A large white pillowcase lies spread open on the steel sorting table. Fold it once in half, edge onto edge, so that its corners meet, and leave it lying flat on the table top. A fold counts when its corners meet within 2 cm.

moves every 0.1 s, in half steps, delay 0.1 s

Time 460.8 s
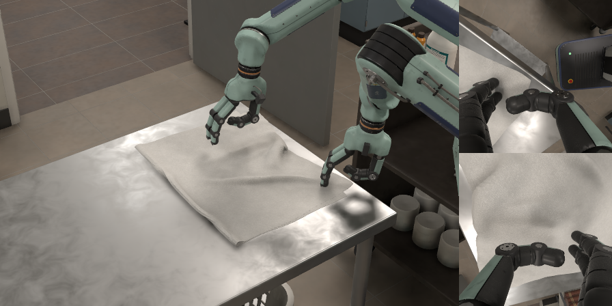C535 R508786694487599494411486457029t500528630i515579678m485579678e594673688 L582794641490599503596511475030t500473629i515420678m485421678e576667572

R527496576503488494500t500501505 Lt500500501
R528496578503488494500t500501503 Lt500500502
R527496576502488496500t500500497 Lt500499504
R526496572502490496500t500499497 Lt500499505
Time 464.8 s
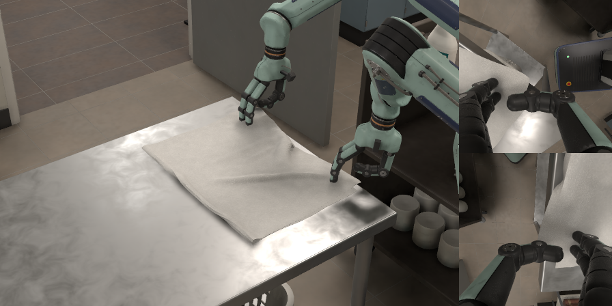C535 R529794731492600494418490443030t500529636i515580677m485581677e604677709 L588795645489599503596512475030t500471635i515419677m485419677e579667578

Rt500500497 Lt500500502
Lt500500501
Lt500500498
Rt500500501 Lt500500497
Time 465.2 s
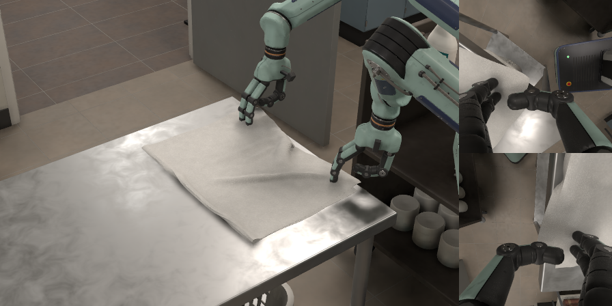C535 R529794731492600494418490443030t500529633i515580677m485581677e604677709 L588795645489599503596512475030t500471636i515419677m485419677e579667578

Rt500500502
hold
Rt500500498 Lt500500499
Rt500500497 Lt500501497
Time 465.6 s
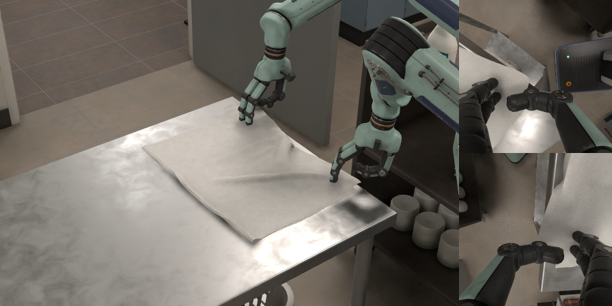C535 R529794731492600494418490443030t500528635i515580677m485581677e604677709 L588795645489599503596512475031t500472633i515419677m485419677e579667578

hold
Lt500501497
Rt500500501
R501504501t500484522i500496501m500496501 L500504500t500513520i500504501m500504501
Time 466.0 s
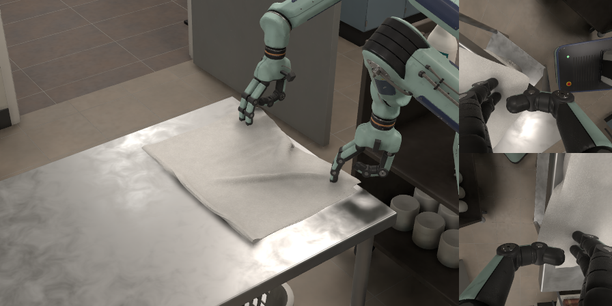C535 R529794731492600494418490443030t500529632i515580677m485581677e604677709 L588795645489599503596512475031t500472630i515419677m485419677e579667578

R501498501t500434545i500493501m500492501 L499496499t500560546i500507501m500508501
R501490501i500489501m500489501 L500488497t500563543i500511501m500511501
R500478500i500488501m500488501 L499478499i500513501m500512501
R499468499t500451504i500488500m500488500 L499468501t500527506i500512500m500512500
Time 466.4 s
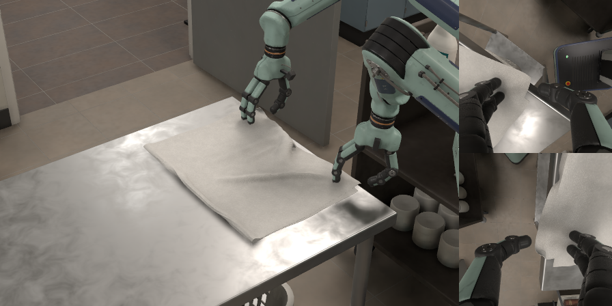C535 R529792731493600494418491443081t500468677i515571678m485571678e605676708 L588792645490599503596510475080t500531676i515429678m485429678e579666577

R501464499t500467500i500489500m500488500 L497466503500498500500t500530501i500511500m500512500
R503466500500500500500t500480499i500489500m500489500 L497466503499496501500t500521500i500511500m500512500
R503472500499500501500t500499499i500489500m500489500 L500470506499492501500t500510499i500511500m500511500
R500478500497500506500t500508499i500489500m500489500 L500476508498486504500t500496499i500512500m500511500
